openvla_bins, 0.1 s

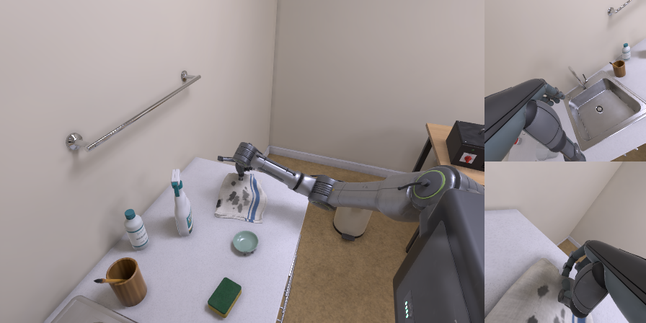R -5 70 1232, -5 77 63, 12 -62 77, 0, tips 20 45 127, 25 61 130, 8 54 75, -12 51 67, -26 50 60. L -150 304 112, 1 81 59, 93 21 -30, 114, tips 18 13 147, 25 -124 148, 5 -124 149, -15 -125 145, -33 -123 122. Camera 822, -1 -81 -59

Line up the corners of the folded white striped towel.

128 131 133 122 127 129 0 128 128 128 128 128 128 128 128 128 128 128 128 128 128 128 128 128 128 128 128 128 255 128 128 128 128 128 128 128 128 128 128 128 128 128 128 128
